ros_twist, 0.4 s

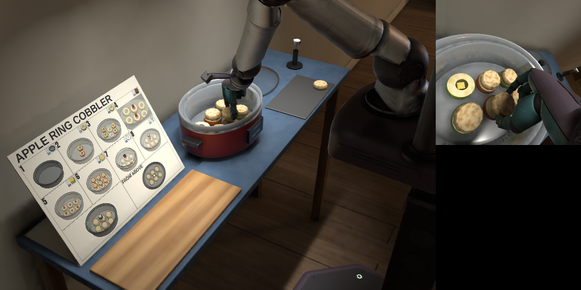R 521 -11 104, 0 0 -100, 75 -67 0, 30, tips 14 14 124, 16 74 125, 6 45 63, -10 43 56, -22 41 51. Base. Camera -172 1027 890, 47 -66 -59, -82 -57 -2

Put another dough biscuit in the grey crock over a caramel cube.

twist: {linear: {x: 0.001, y: -0.003, z: 0.000}, angular: {x: 0.00, y: 0.00, z: 0.00}}
gripper: {position: 0.015}
thumb: {thumb_x: 0.000, thumb_y: 0.000, thumb_z: 0.000}
index: {index_x: -0.001, index_y: 0.002, index_z: 0.000}
middle: {middle_x: 0.000, middle_y: 0.000, middle_z: 0.000}
ring: {ring_x: 0.000, ring_y: 0.000, ring_z: 0.000}
little: {little_x: 0.000, little_y: 0.000, little_z: 0.000}
cmd_vel: {linear: {x: 0.000, y: 0.000}, angular: {z: 0.000}}
